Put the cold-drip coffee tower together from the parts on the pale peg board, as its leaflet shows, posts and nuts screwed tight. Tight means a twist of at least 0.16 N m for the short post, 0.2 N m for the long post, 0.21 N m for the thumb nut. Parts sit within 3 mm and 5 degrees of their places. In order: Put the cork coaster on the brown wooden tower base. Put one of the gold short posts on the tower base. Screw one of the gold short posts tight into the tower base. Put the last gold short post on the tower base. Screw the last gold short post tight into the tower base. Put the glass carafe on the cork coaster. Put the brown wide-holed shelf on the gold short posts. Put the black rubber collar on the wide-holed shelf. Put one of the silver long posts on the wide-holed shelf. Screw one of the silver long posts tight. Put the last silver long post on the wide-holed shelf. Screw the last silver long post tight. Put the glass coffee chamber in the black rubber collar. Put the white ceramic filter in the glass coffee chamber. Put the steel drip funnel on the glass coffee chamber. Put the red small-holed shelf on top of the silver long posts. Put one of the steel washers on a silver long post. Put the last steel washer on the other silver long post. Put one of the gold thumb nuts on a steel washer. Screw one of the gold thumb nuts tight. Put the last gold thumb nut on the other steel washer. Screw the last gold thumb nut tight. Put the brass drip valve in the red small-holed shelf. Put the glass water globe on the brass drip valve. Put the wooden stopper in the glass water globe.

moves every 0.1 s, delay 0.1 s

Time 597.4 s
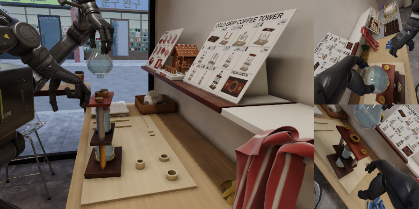C517 R435548409501600500583499556066t515507625i523587626m507587625r490540566l479539559e386510323 L448513457501600500424501565051t515489624i524423625m506424625r489458556l478459551e402492542

L500515500
L499505499
L499500500
hold
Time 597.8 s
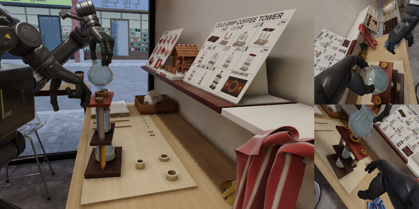C517 R435548409501600500583500556066t515507625i523587626m507587625r490540566l479539559e386510323 L448519457501600500424501565051t515489624i524423625m506424625r489458556l478459551e403493543

hold
L499506501500500499500
L498512501500500498500
L498514501
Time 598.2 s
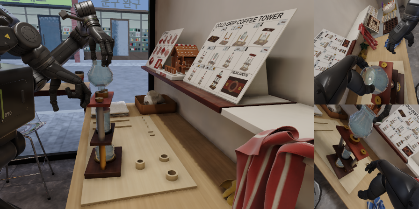C517 R435548409501600500583500556066t515507625i523587626m507587625r490540566l479539559e386510323 L448521457502600500424501565051t515489624i524423625m506424625r489458556l478459551e403494544

L499511500
L499507500
L499503500
hold
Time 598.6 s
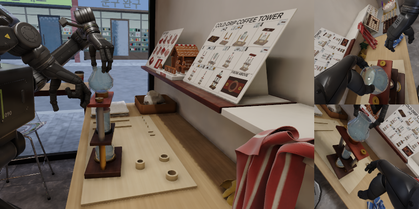C517 R435548409501600500583500556066t515507625i523587626m507587625r490540566l479539559e386510323 L448525457503600500424502565051t515489624i524423625m506424625r489458556l478459551e403495545

hold
L499502501t501491500i500504500m500505499
Lt501500500i500500501m500501500
Lt500501500i500499500m500499500
Lt500502500i500499500m500499500
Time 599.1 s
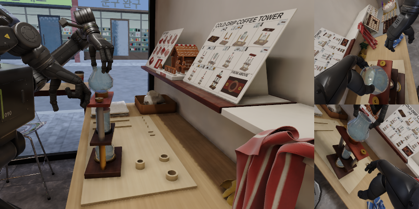C517 R435548409501600500583500556066t515507625i523587626m507587625r490540566l479539559e386510323 L448525457503600500424502565053t515490624i524422626m506423626r489458556l478459551e403495545

Lt500502500i500498499m500498500
Lt500503500i500497500m500498500
Lt500507500i500490500m500488500r500500503l500501503
Lt500505500r500501504
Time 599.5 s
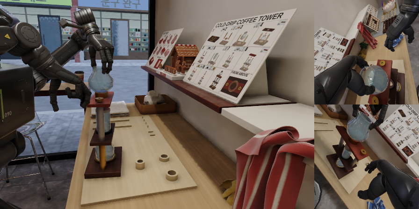C517 R435548409501600500583500556066t515507625i523587626m507587625r490540566l479539559e386510323 L448526457503600500424502565059t515493624i524419625m506420626r489458556l478459551e403495546

Lt500502500m500493500r501503504l501502506
Lr500501505
L499493500r500501504l500500503
L499483500i499500500r500499503l500500502
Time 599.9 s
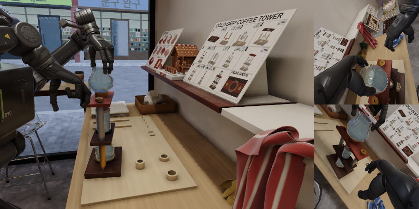C517 R435548409501600500583500556066t515507625i523587626m507587625r490540566l479539559e386510323 L448526457502600500424502565071t515497624i524411625m506410626r490460562l478461557e403495545

L499478499r500500502
L499479500r500500502l501500501e496491494
L499483500l501500501
L499490501r500500501
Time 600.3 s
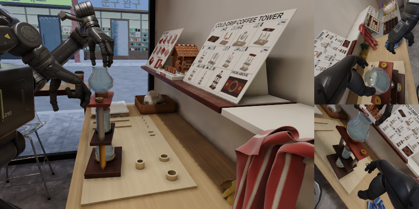C517 R435548409501600500583500556066t515507625i523587626m507587625r490540566l479539559e386510323 L448517457503600500424502565071t514496624i523411625m506410626r490460565l478461559e402492543

hold
hold
hold
L501489507500499500500
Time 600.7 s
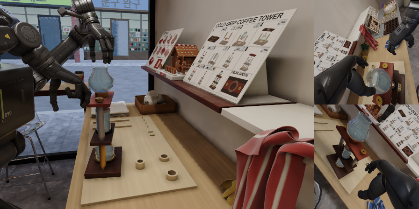C517 R435548409501600500583500556066t515507625i523587626m507587625r490540566l479539559e386510323 L448516457503600500424502565071t514496624i523411625m506410626r490460566l479461559e402492543

L503483517500497500500t501498500i500503500m500503500
L505499533500494500500t500492500i500508500m500508500
L507521547500491500500t500488500i500512500m500512500e486519533
L509532556500490500500t500489500i500512500m500512500e482525539
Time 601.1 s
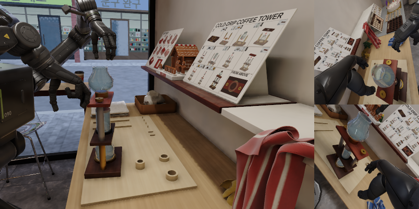C517 R435549409501600500583499556066t515507625i523587626m507587625r490540566l479539559e386510322 L451517469502600501419502559056t515489625i523419625m506418626r490460566l479461559e398496551

L509532557500490500500t500490500i500505500m500506499e481528537
L510533555500489500500t500497500i500505500m500505499e481530534
L510533554500489500500t500497500e481530530
L509532554500489500500t500501500i500501500m500501500e479530528
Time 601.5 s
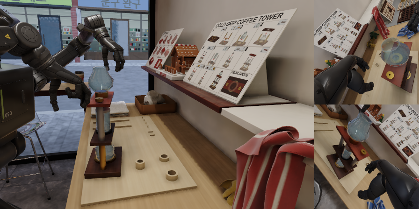C517 R435548409501600500583500556066t515507625i523587626m507587625r490540566l479539559e386510322 L455531493503600500411502545040t515482625i523427625m506426625r490460566l479461559e390508565

L508533556501489500500t501492498i500504499m500504499r500500499l500500499e477531526
L507533555501490500500t500498500i500501500m500501500r500500501l500500501
L506533553501489500500t500495500i500503500m500502500r500500499l501500500
L501535552500489500500t500502501i500499501m500499501r500500501l500500501
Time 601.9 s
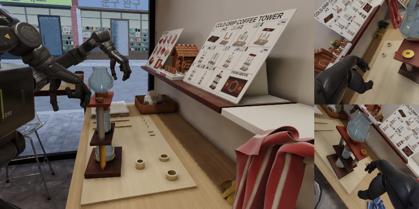C517 R435548409501600500583500556066t515507625i523587626m507587625r490540566l479539559e386510322 L458546517502600501405502531034t515478624i523429625m506428625r490460566l479461560e381522575

L495535551500489500500t500501500i500499500
L488535550501489500500
L482536550501488500500
L477535547500489500500
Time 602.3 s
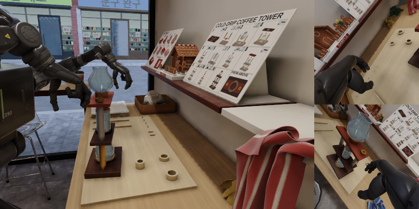C517 R435548409501600500583500556066t515507625i523587626m507587625r490540566l479539559e386510322 L454561539502600501401502514035t515478624i523428625m506428625r490460566l478461560e366537582

L472534545500489500500
L467533543500489501500e455540499
L465531541500489501500e454541495
L464532539500490501500e454540490
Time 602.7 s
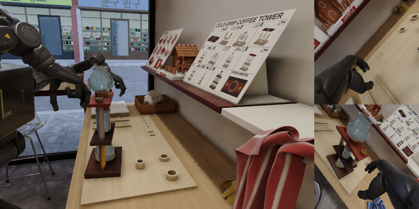C517 R435548410501600500583500556066t515507625i523587626m507587625r490540566l479539559e386510322 L441576558502600500400502498036t515479624i523428625m506428625r490460566l478461560e347554582

L462534539500489501500e453537485
L463534539500489501500e455531482
L463534540500489501500e458527479
L464533540501490500500e462524477
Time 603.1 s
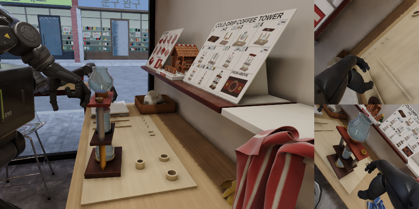C517 R435548409501600500583500556066t515507625i523587626m507587625r490540566l479539559e386510323 L425591575501600500402501482036t515479624i523428625m506428625r490460566l478461560e327569574

L464534539501490500500e465521476
L468534535500491501500e471515479
L474533529500492501500e479512482
L485530518e488509488
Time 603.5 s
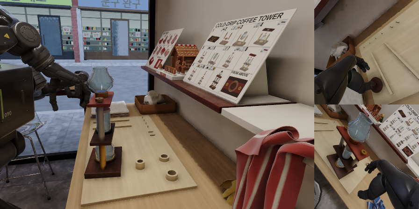C517 R435548409501600500583499556066t515507625i523587626m507587625r490540566l479539559e386510322 L411606591501600500405501469036t515479624i523428625m506428625r490460566l478461560e315576565

L496524506e495507493
L502514500
L502506499500499500500
hold
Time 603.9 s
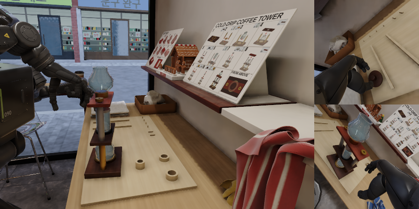C517 R435548409501600500583499556066t515507625i523587626m507587625r490540566l479539559e386510322 L410613592500600500405501468036t515479624i523428625m506428625r490460566l478461560e313578563

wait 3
R501500499
L502499498
L503499498
hold
